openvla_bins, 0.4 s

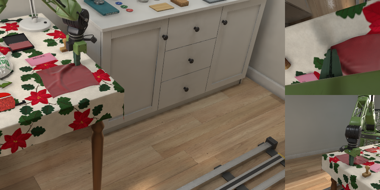R -305 -136 1710, -8 82 57, 57 51 -65, 2. Camera 1645, 8 -82 -57

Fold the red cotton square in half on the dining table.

134 117 111 140 126 136 1
